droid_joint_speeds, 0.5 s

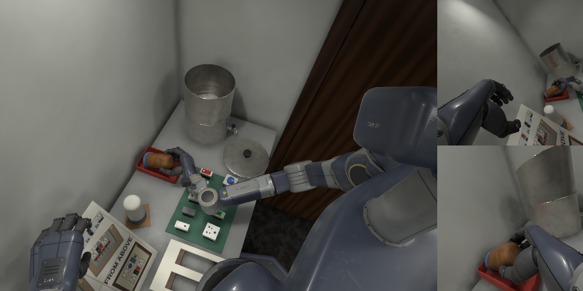R joints 7 28 -79 67 -57 -66 162, 575 32 788, 78 45 -44, 59 -75 28, 45, tips 15 17 125, 21 77 126, 4 77 124, -12 70 122, -28 72 109. L joints 70 37 -4 119 88 -111 -26, 355 342 1074, 44 -25 -86, -74 43 -51, 43, tips 15 -18 124, 21 -76 125, 4 -76 125, -13 -77 122, -27 -79 110. Torso joints 543. Base. Camera 100 284 1638, 40 -43 -81, -64 -76 9

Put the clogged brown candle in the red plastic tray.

[0.00, 0.00, 0.00, 0.00, 0.00, 0.00, 0.00, 0.30, -0.001, -0.048, 0.003, 0.001, 0.038, 0.002, -0.001, 0.035, 0.003, 0.000, 0.035, 0.000, 0.000, 0.033, -0.001, 0.00, 0.00, 0.00, 0.00, 0.00, 0.00, 0.00, 0.55, 0.000, 0.000, 0.000, 0.000, 0.000, 0.000, 0.000, 0.000, 0.000, 0.000, 0.000, 0.000, 0.000, 0.000, 0.000, 0.000, 0.000, 0.000, 0.000]
